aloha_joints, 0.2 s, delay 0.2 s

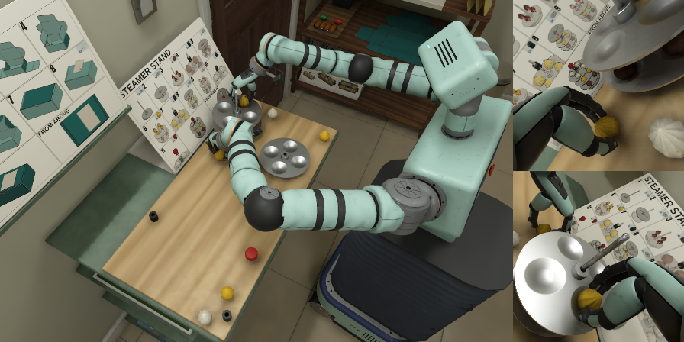R joints 92 15 -35 53 82 -88 26, 672 57 957, 0 0 -100, 70 71 0, 29, tips 12 16 104, 21 58 105, 5 58 106. L joints 99 69 -91 97 83 -57 69, 633 231 885, 0 1 -100, -99 13 0, 29, tips 12 -19 104, 20 -60 105, 5 -61 105. Torso joints 167. Base. Camera 126 767 1795, 33 -49 -81, -81 -58 1
[1.726, 1.212, -1.581, 1.686, 1.454, -0.989, 1.205, 0.36, 0.012, -0.019, 0.104, 0.020, -0.060, 0.105, 0.005, -0.061, 0.105, 1.614, 0.269, -0.617, 0.926, 1.433, -1.539, 0.447, 0.37, 0.012, 0.016, 0.104, 0.021, 0.058, 0.105, 0.005, 0.058, 0.106, 0.167, 0.000, 0.000, 0.000]

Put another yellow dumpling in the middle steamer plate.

[1.725, 1.212, -1.581, 1.687, 1.451, -0.988, 1.207, 0.16, 0.013, -0.026, 0.102, 0.019, -0.058, 0.104, 0.005, -0.058, 0.103, 1.624, 0.276, -0.611, 0.937, 1.446, -1.561, 0.462, 0.55, 0.012, 0.009, 0.105, 0.021, 0.067, 0.105, 0.005, 0.068, 0.106, 0.167, 0.000, 0.000, 0.000]
